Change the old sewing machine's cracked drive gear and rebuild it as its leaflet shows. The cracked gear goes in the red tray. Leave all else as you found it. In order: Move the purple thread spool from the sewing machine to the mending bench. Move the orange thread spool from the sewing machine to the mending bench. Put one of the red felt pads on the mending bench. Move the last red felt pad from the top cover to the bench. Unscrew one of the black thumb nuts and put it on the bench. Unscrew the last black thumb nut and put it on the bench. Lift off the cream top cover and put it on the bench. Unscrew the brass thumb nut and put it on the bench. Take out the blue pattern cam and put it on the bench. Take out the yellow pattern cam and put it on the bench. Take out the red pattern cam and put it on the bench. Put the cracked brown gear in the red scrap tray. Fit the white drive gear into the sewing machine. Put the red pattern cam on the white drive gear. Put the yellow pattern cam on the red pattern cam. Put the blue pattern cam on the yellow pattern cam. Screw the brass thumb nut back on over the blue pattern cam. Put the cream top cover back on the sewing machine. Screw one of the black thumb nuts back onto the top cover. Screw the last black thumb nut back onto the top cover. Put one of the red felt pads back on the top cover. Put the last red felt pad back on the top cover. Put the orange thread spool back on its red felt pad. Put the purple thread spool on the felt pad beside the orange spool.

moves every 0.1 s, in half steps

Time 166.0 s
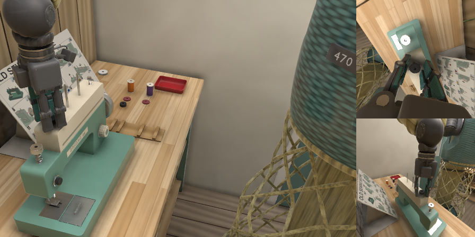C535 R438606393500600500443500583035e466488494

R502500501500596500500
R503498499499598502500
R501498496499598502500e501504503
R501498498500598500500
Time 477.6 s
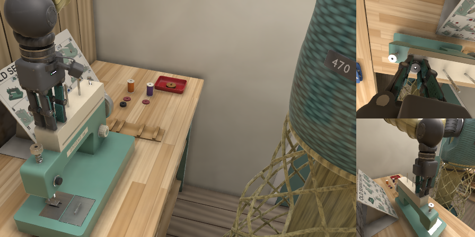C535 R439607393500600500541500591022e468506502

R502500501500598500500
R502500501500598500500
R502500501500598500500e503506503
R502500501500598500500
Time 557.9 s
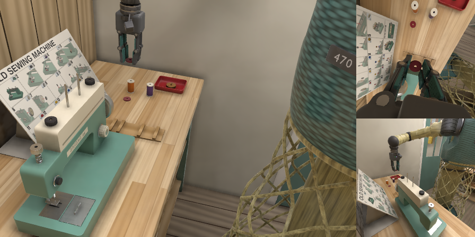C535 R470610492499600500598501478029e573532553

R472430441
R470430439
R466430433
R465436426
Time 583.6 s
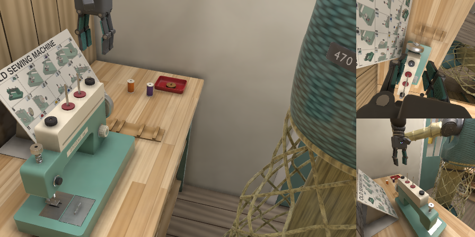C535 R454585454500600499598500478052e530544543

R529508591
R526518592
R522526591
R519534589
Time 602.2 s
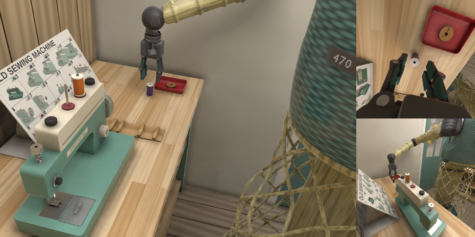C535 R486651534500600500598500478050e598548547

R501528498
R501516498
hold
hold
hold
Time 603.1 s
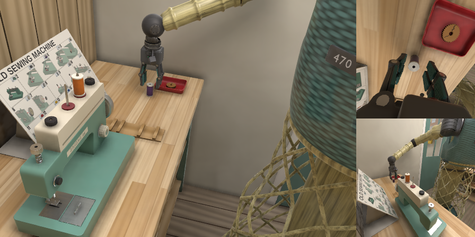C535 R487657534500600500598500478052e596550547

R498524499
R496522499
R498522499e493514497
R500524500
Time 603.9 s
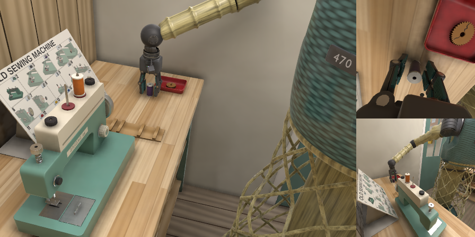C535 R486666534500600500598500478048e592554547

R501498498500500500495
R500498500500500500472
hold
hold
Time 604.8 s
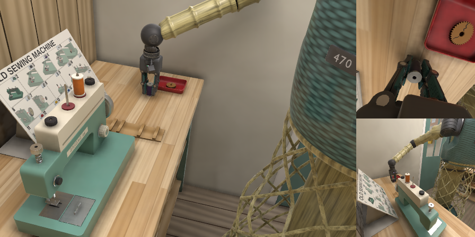C535 R486665534500600500598500478026e592553547

R500468500e508490501
R499456497
R499448497
R499446497e512482503
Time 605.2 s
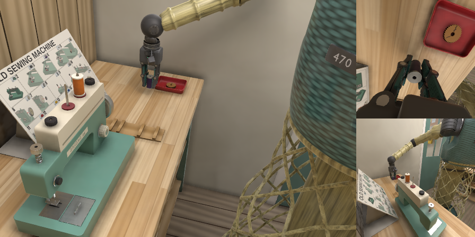C535 R486655534500600500598500478026e595550547

R499444497
R498444495
R497446492
R493448484e504488501
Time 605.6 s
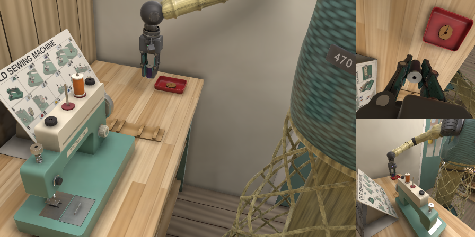C535 R485643533500600500598501478026e597545548

R489448474
R484444464
R479440451
R472440440e472494506
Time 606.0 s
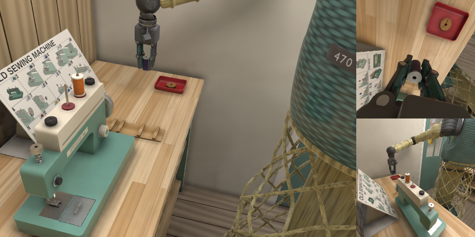C535 R481631524500600501598501478026e596542549

R471438433
R472438429
R474438430
R473434431
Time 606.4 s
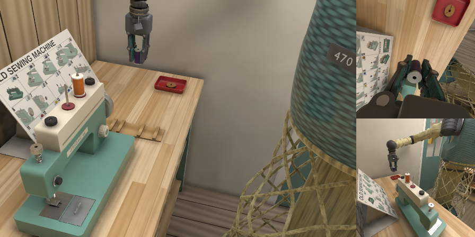C535 R475617509499600501598501478026e588541550

R471434431e450498506
R471436433
R471438433
R471438433
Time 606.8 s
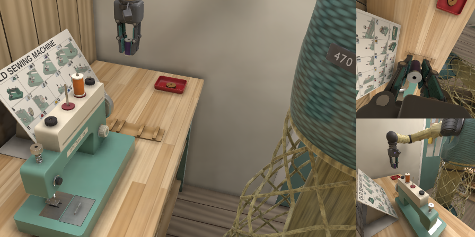C535 R469602494500600501598501478026e576540551

R471438431
R470436430
R473440427
R474446423
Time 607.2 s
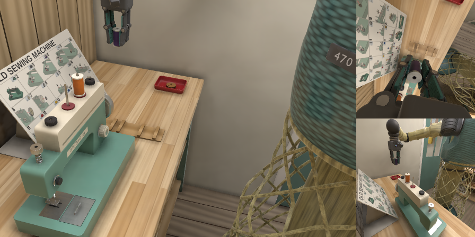C535 R462589478500600501598501478026e560537551

R474458419
R472466414
R471478411
R472488407
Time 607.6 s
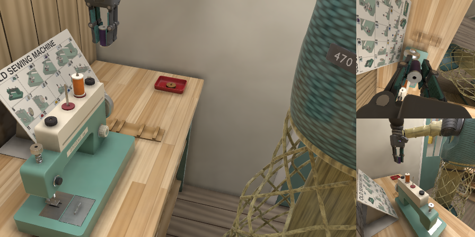C535 R456583458500600501598500478026e539531549

R472494407
R474498408
R475498406
R475496406
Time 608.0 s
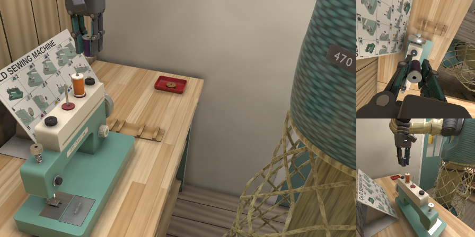C535 R451582438500600501598500478026e516522541

R472494407
R473494410
R475498421
R479500434
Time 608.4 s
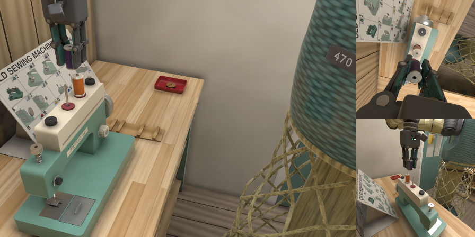C535 R445582419500600501598500478026e496512529

R485500447
R488502459
R493508474
R497516486
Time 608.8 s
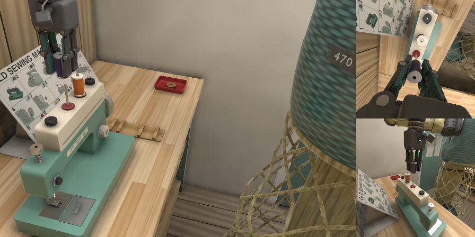C535 R443583411500600501598500478026e487508522

R500518496
R501516498
R503510499
hold
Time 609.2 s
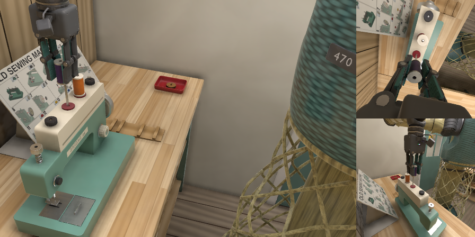C535 R443586411500600500598500478026e486508521

hold
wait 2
R500502500
R502504501
R504506501
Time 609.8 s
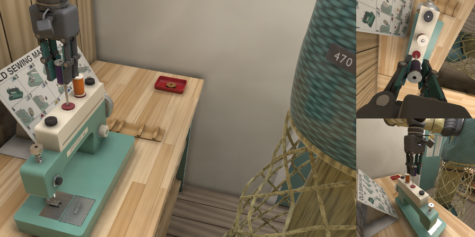C535 R443587411500600500598500478026e486509521

R504506501
R502506501
R502506501
R501506498
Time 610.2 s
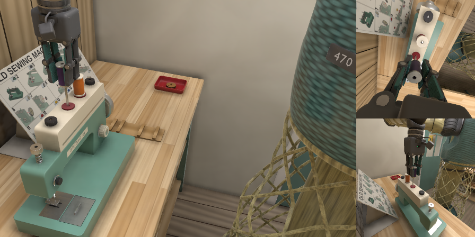C535 R443588412500600500598500478026e487509522

R501506498
R501506498
R501508498498498499500
R503506499
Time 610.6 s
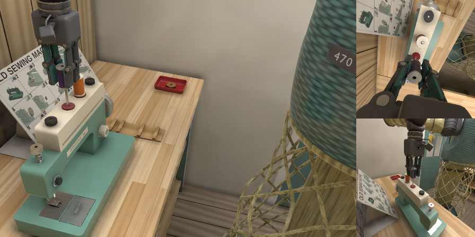C535 R443590412500600500598500479026e487509522

R503506499
hold
hold
hold
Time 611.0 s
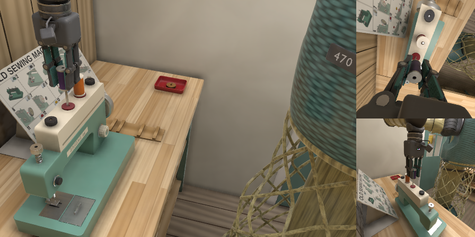C535 R443591412500600500598500479026e487509522

R503506499
R503514499
R503516499e498510499
R503518497
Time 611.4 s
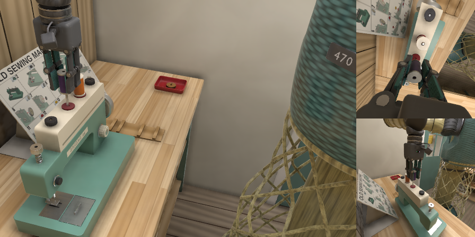C535 R443594412500600500598500479026e486511522

R503518499
R501516498
R501516498
R501516498
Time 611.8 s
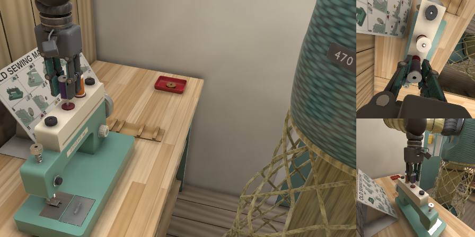C535 R443598412500600500598500479026e486511521

R501516496
R501516496
R501516496
R501516496
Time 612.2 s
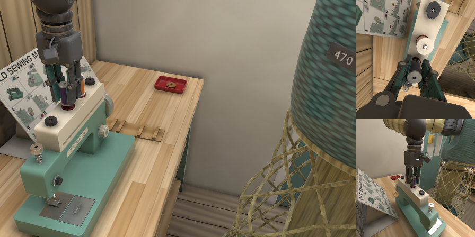C535 R443602412500600500598500479026e485512520

R501514496
R503512499
R503506499
hold
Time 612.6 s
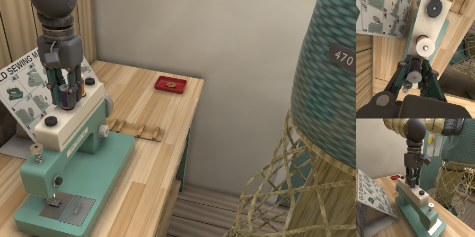C535 R443603412500600500598500479026e485512520

hold
R501502496
R501500496500500500523
hold
hold
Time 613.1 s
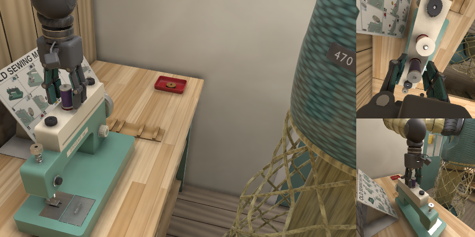C535 R443604412500600500598500479050e484512520

hold
hold
hold
R500484500
R502468501
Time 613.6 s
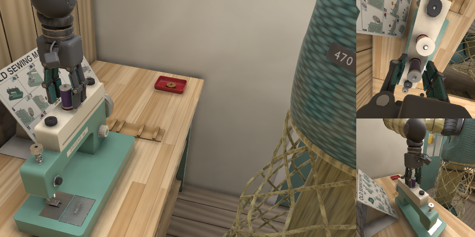C535 R443602412500600500598500479050e485512520

R503454499
R501446498
R501442498
R501440496501500498504
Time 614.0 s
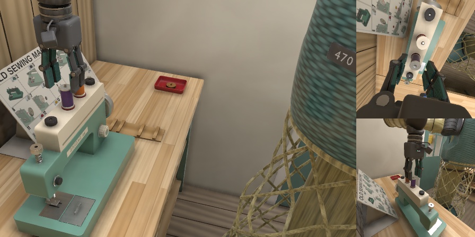C535 R443591412500600499598500479049e487510522

R503442486
R508448473502500501511
R515460452
R518472432501500498510
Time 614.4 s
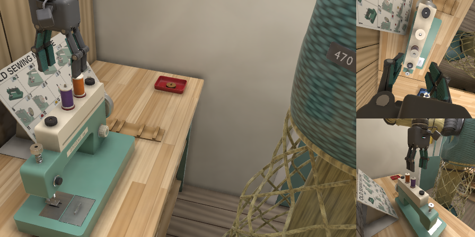C535 R445580406499600500598500479065e484506519

R519476424
R522476423500500500511e451476444
R526476424
R529478427500500500509
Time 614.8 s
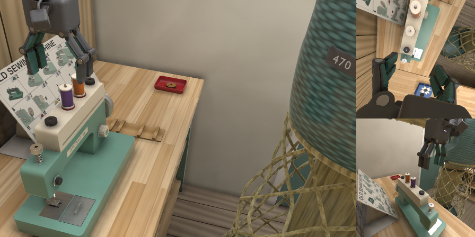C535 R450575390500600500598500479089e473500506

R526478429
R523480432498500499507
R519482441e466484450
R518484449498500499503
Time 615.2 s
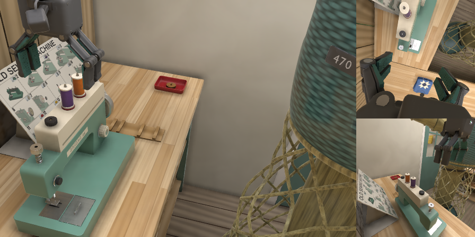C535 R455570375500600500598500479108e464494493

R512490459
R507494471500500500500
R504494484
hold
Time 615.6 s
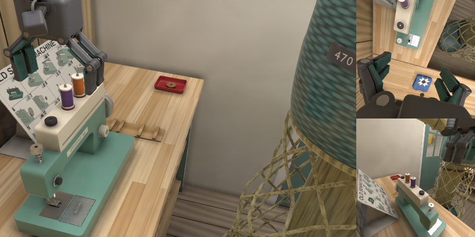C535 R457569368500600500598500479112e461492487

hold
hold
R501500498
hold
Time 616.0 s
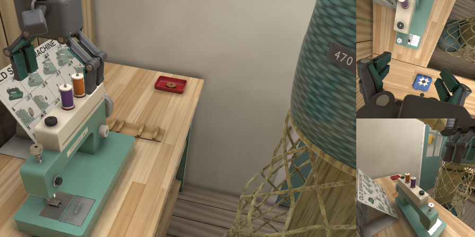C535 R457568368500600500598500479112e461492487

hold
hold
hold
hold
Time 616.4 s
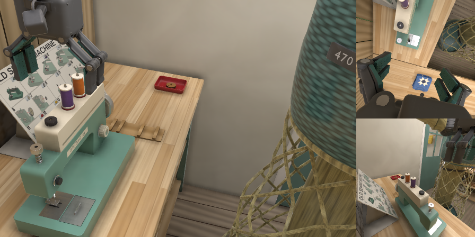C535 R457568368500600500598500479112e461492487

hold
hold
hold
hold
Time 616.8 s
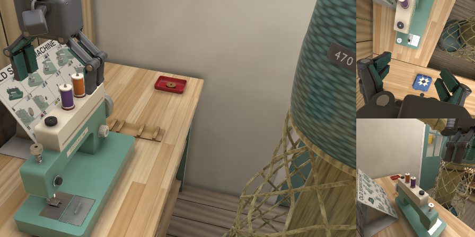C535 R457568368500600500598500479112e461492487

done
